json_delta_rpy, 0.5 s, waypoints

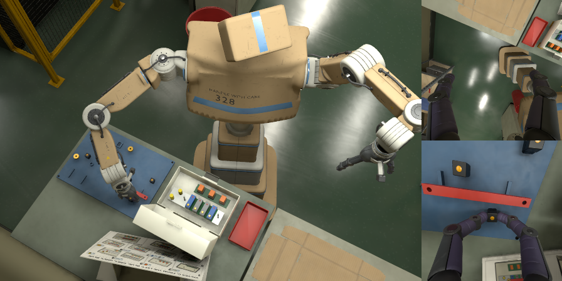R 369 -436 25, 0 0 -100, 31 95 0, 14, tips 0 -15 146, 0 16 146. L 378 373 517, 0 0 -100, 0 -100 0, 126, tips 0 75 146, 0 -74 147. Base. Camera 882 -37 1718, -43 -5 -90, -8 100 -1

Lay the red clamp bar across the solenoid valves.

{"right": {"grip": 0.21, "thumb": {"thumb_x": 0.0, "thumb_y": -7.5, "thumb_z": 0.0}, "index": {"index_x": 0.0, "index_y": 6.0, "index_z": -0.1}}, "left": {"position": {"x": 0.0, "y": -0.1, "z": 0.0}, "rotation": {"roll": 0.0, "pitch": -0.1, "yaw": 0.0}}}
